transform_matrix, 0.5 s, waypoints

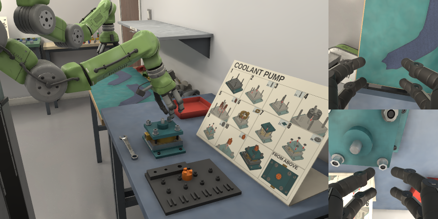R 523 -4 107, 35 13 -93, -35 94 0, 24, tips 18 -20 147, 18 20 146, -18 19 146, -18 -19 146. L 297 561 171, 0 0 -100, 92 39 0, 55, tips 19 35 146, 18 -36 146, -18 -35 147, -18 35 146. Base. Camera 369 -899 481, 13 92 -38, 99 -14 -1
right matrix: -0.871 -0.346 0.350 0.523 -0.320 0.938 0.131 -0.004 -0.374 0.002 -0.928 0.107; gripper: 0.024; thumb: 0.018 -0.020 0.147; index: 0.018 0.020 0.146; middle: -0.018 0.019 0.146; ring: -0.018 -0.019 0.146
left matrix: -0.386 0.922 -0.002 0.297 0.922 0.386 -0.001 0.561 0.000 -0.002 -1.000 0.171; gripper: 0.055; thumb: 0.019 0.035 0.146; index: 0.018 -0.036 0.146; middle: -0.018 -0.035 0.147; ring: -0.018 0.035 0.146
base: 0.000 0.000 0.000

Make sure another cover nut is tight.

right matrix: -0.871 -0.340 0.355 0.523 -0.313 0.940 0.133 -0.005 -0.379 0.005 -0.925 0.092; gripper: 0.023; index: 0.018 0.019 0.146
left matrix: -0.384 0.923 -0.004 0.296 0.923 0.384 -0.001 0.560 0.000 -0.004 -1.000 0.172
base: 0.000 0.000 -0.001
